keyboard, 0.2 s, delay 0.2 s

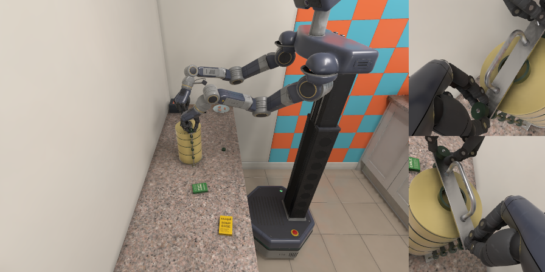R -129 615 1081, 1 100 -1, -50 0 -87, 0, tips 15 44 123, 23 45 124, 6 46 125, -10 43 56, -22 42 51. L -89 614 918, 1 100 0, 98 -1 -22, 17, tips 13 -25 124, 24 -55 126, 7 -60 125, -10 -40 63, -21 -39 56. Base. Camera 872, -2 58 81, 100 3 0

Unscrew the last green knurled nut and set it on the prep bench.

L> q12 x16 thumb 1 -3 0 index 0 1 0 middle 0 1 0 ring 0 0 -2 little -1 1 -1
